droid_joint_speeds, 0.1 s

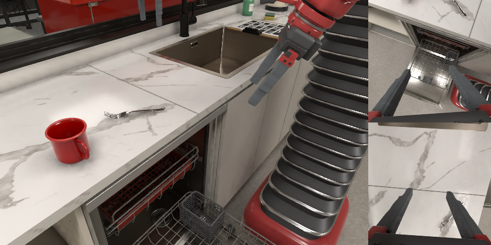R joints -3 35 32 5 -23 -38 -69, 449 -588 1148, -7 -7 -99, 2 100 -7, 70. L joints 28 22 -36 15 -11 -39 145, 641 -88 1128, 17 -40 -90, -90 -43 3, 80. Torso joints 766. Camera 1101 105 1375, -63 -52 -57, -64 77 0

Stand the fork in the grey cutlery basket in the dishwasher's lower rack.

[-0.28, -0.17, -0.15, -0.07, -0.17, 0.28, 1.08, 0.19, 0.04, 0.00, -0.03, -0.01, -0.03, 0.01, 0.01, 0.00, 0.001]
